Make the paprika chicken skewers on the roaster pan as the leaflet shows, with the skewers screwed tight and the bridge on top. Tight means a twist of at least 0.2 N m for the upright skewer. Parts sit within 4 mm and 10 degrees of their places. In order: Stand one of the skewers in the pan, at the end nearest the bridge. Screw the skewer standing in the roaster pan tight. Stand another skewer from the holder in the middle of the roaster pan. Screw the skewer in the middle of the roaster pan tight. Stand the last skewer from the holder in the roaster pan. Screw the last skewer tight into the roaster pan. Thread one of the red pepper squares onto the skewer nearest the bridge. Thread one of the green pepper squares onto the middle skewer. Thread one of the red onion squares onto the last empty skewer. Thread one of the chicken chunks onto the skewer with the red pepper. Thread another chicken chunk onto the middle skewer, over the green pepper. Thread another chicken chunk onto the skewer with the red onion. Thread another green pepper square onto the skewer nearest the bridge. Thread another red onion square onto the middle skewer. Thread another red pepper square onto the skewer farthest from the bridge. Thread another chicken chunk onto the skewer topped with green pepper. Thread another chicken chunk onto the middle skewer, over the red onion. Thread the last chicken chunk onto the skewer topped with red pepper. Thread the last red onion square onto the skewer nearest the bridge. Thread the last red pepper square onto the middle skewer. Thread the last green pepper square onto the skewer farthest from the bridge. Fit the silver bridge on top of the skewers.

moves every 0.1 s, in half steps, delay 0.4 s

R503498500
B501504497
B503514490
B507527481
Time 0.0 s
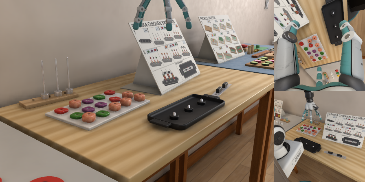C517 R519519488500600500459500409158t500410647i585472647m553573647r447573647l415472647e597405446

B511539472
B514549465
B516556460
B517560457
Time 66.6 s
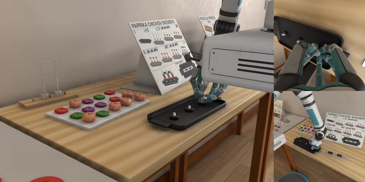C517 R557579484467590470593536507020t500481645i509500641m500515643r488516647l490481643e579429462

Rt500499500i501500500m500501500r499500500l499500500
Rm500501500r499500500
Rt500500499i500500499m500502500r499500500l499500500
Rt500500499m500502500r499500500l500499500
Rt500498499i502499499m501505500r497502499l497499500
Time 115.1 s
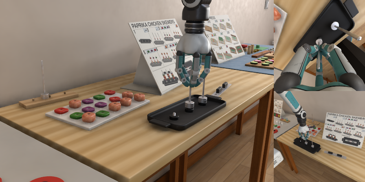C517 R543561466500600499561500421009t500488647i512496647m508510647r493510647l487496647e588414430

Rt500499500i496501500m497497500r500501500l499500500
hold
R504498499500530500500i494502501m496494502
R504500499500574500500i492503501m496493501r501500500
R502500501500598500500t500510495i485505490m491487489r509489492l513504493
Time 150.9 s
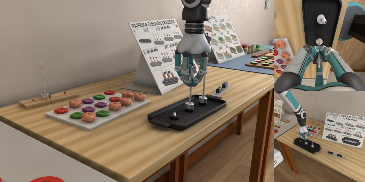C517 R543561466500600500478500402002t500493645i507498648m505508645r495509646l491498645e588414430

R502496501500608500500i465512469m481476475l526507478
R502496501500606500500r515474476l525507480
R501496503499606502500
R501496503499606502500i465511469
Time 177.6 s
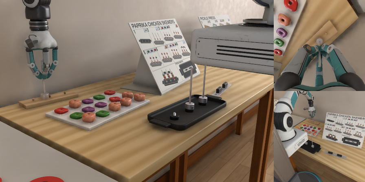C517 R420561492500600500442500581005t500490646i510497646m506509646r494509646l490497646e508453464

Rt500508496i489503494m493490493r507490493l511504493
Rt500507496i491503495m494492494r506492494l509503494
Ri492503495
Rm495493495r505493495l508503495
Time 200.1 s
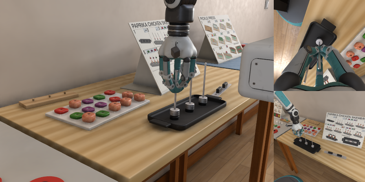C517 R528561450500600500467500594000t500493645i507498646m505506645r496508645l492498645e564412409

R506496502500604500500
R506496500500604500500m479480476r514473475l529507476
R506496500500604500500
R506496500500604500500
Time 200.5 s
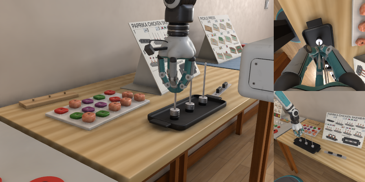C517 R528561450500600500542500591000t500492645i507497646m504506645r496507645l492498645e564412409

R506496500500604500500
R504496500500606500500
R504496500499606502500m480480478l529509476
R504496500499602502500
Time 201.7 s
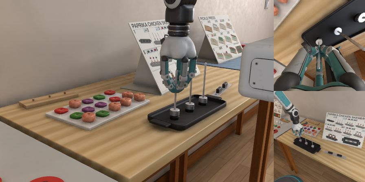C517 R529561450500600500580500440000t500492645i506499645m502507644r494506645l491497646e564412409

Rm500500499l500500499
Rt500500499i500501499m500500499r499500499l500500499
Rt500499499i501500499m500502499r498501499l499500499
Rt500494500i507498500m503505500r496505500l494498500
Rt500489500i511496500m506508501r495508501l490497500
Rt500492501i509496501m507507502r496507501l492498501
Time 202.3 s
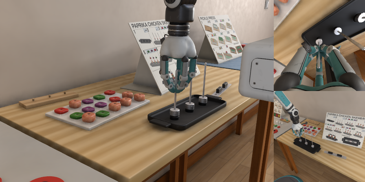C517 R529561450500600500580500440004t500490646i508498646m504508645r493508646l489496646e564412408

hold
Rl499500501
hold
Ri501500500
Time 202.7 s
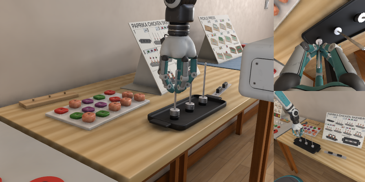C517 R529561450500600500580500440017t500482646i515496646m507513645r490513646l483494646e564412408

R502496501499498502500
R502496501500466500500
R504498500500424500500
R503498499500400500500
R503498499500396500500
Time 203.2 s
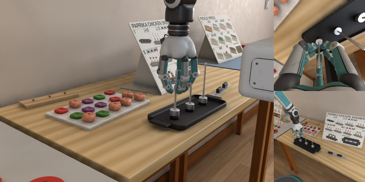C517 R529561450500600500580500441024t500480646i519494646m511516646r488516646l481494647e564412408

R503498499502396501500
R503498499500396500500
R502498501500396500500
R502498501500396500500
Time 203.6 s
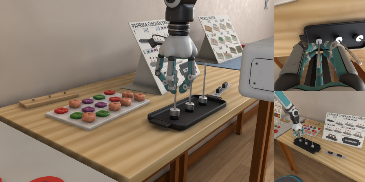C517 R529560450500600500600500493024t500480646i519494646m511516646r488516646l481494647e564412408

R503498499500396500500
R503498499500396500500
R503498499500396500500
R504498501500396500500
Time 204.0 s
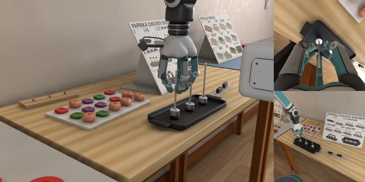C517 R529560450500600500576500564024t500480646i519494646m511516646r488516646l481494647e564412408

R502498501500396500500
R503498499500396500500
R503498499500394500500
R503498499502394501500
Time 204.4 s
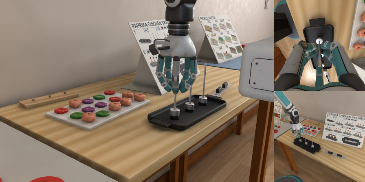C517 R529560450500600500509500600024t500480646i519494646m511516646r488516646l481494647e564412408

R502498501502396501500
R503498499500396500500
R503498499501396498500
R503498499501396498500
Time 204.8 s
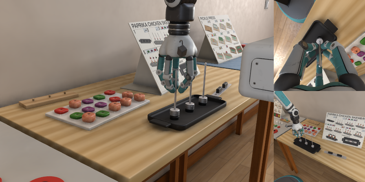C517 R529560450500600500437500577024t500480646i519494646m511516646r488516646l481494647e564412408

R503498499500396500500
R502500501500396500500
R502500501500396500500
R503498499500396500500
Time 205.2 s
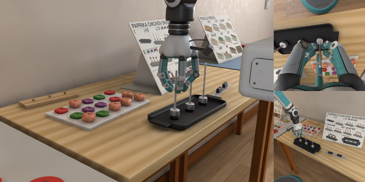C517 R529560450500600500400500501024t500480646i519494646m511516646r488516646l481494647e564411408

R503498499502396501500
R503498499502396501500
R503498499500396500500
R503498499500396500500
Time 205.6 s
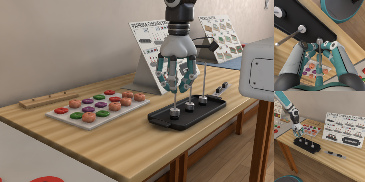C517 R529560450500600500428500431024t500480646i519494646m511516646r488516646l481494647e564412408

R502498501500396500500
R502498501500400500500t500501500i499500500m500499500l502501500
R503500499500434500500t500504500i496501500m498496500r502497500l505502500
R503500499502474501500t500508500i493502500m496493500r505494500
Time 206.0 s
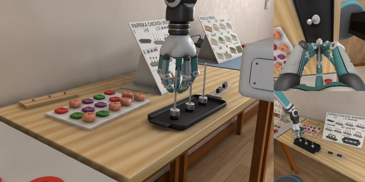C517 R529560450500600500487500401024t500480646i519494646m511516646r488516646l481494647e564411408

Rt500504500i496501500m497496500r506492500l505502499
Rt500505500i495502500m497496500r503496500l506502500
Rt500504500i495502500m497497500r503496500
Rt500505498i493502496m495494496r504495496l507502496
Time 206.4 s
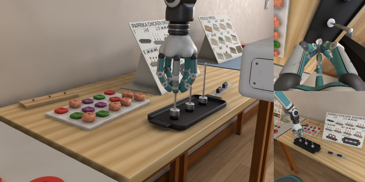C517 R529560450500600500544500410021t500482646i518494647m511515647r489515646l483495647e564412408

Rt500501500i499500500m499499500r501499500l502500500
Rt500503500i497501500m498497500l501500500
Rt500504501i497501501m498497501l500499501
Rt500505500i495502500m496495500
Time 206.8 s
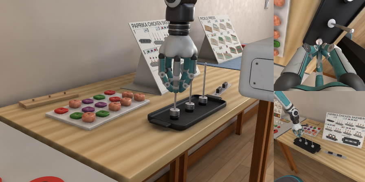C517 R529560450500600500544501410009t500488647i512496647m507510647r493510647l488496647e564411408

Rt500507499i492502501m495493501r501500500l501499499
R503500499500504500500t500507496i488504497m493490496r505494496l508502495
R503500499500540500500t500515490i478507484m487481483r513483487l521507487
R503500499500580500500t500523483i468510470m481472469r519475477l530510477
R504498501499600502500t500525481i466510467m481470466r519474474l531511474
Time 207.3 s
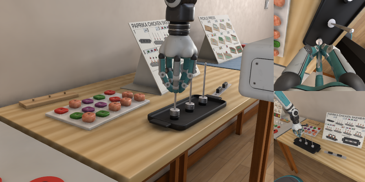C517 R529560450500600500544501410006t500490648i511497648m506509649r492510647l488497648e564411408

R504496501499604502500i470508472m480472470
R502496501500604500500t500523483i471509474l530510475
R502496501500604500500r517473475
R502496501499604502500m479473471r516473475l530509475
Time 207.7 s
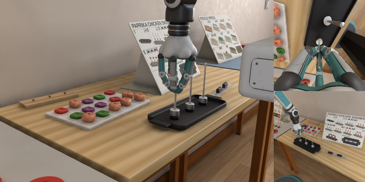C517 R529561450500600501517501401000t500493647i507499647m504507648r495507646l492497646e564412408

R502496501499604502500
R504496501500604500500
R503496503500604500500
R503496503499606502500
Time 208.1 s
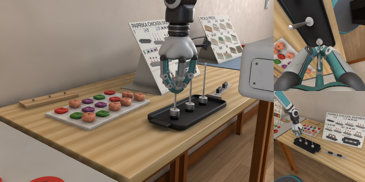C517 R529561450500600500443500418000t500494646i507499646m504507647r496508646l492498645e564412409

R503496503499606502500
R503496503500604500500
R503496503500604500500
R503496503500604500500i471510474m478474472r515472475l530507476
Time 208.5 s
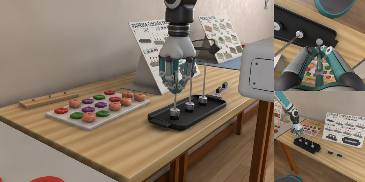C517 R529561450500600500400500491000t500494646i507500646m504507648r496508646l492498645e564412409

R505496504500606500500
R505496504500606500500
R505496504499604502500
R505496504499604502500
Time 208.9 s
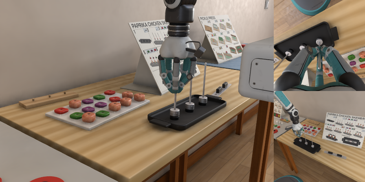C517 R529561450500600500417500555000t500493646i507499646m504507648r496508646l492498645e564412409

R506496502500604500500t501524482i471511474l530508475
R506496502500604500500
R506496502500604500500
R506496502500604500500
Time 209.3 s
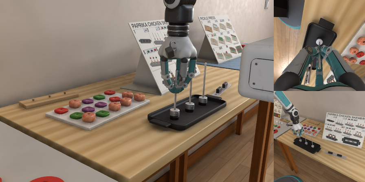C517 R528561450500600500480500598000t500493646i507499646m504507647r495507645l492498645e564412409

R506496502500604500500
R506496502500606500500
R506496500500606500500
R506496500500604500500t501525481m478475473r516474476
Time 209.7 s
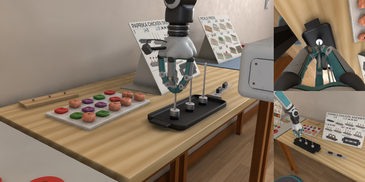C517 R528561450500600500554500584000t500493646i507499646m504507647r495507645l492497646e564412409

R506496500500604500500
R506496500500604500500
R506496500500598500500t501525481i472511475r517474475
R506496500500562500500
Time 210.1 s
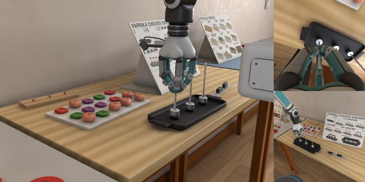C517 R528561450500600500598500522000t500493646i507499646m503507647r494506645l492497646e564412409

hold
hold
Rt501525481i473510476m480474473r518475475l530510474
Rt500520486i479507483m485479481r515480482l524509481
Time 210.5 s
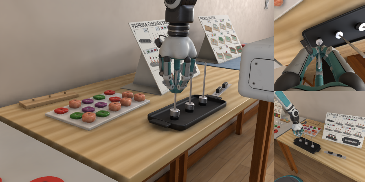C517 R529561450500600500586500449000t500493646i507500646m502508647r494506646l492497646e564412409

Rt500507496i492503495m495492495r506493495l509503495
R504494500t500499500i500499500m501500500r501500500l501500500
Ri501500500r500501500l500500499
Rt500500499i501500499m500500499l500500499
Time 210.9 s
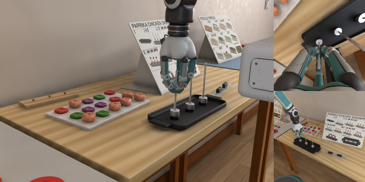C517 R529561450500600501580501440000t500493646i507501646m501508647r493506646l492496646e564412409

Rt500500499i500500499m500500499r500501499l500500499
Rt500498499i502500499m501501499r500502499l498500499
Rt500494499i505498500m504504499r498506500l494499499
Rt500489499i508496500m507505499r496509500l489498499
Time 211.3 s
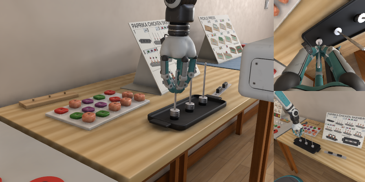C517 R529561450500600501580500441005t500491647i509500647m503510648r492507647l490495647e564412408

Rt500491500i508495500m507505499l490498500
Rr498505501l495499501
Rt500499501m503502500r500502501l499500501
Ri502499501
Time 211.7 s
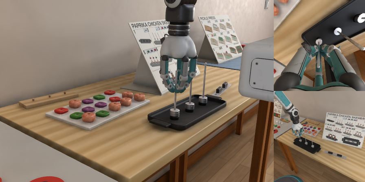C517 R529561450500600501581500441009t500488646i511499646m505512648r490509646l488495646e564412408

Rm501500500
R503498499500494500500
R503498499500458500500
R503498499500418500500
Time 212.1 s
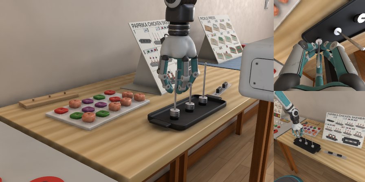C517 R529561450500600501581500441025t500479647i519494646m511517647r487517647l480493646e564412408

R503498499500400500500
R503498499500396500500
R502498501500396500500
R502498501500396500500
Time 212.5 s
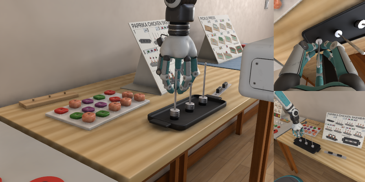C517 R529561450500600500591500459025t500480647i520494647m512517647r488517647l480493646e564412408

R503498499500396500500
R503498499500396500500
R503498499500396500500
R502498501500396500500
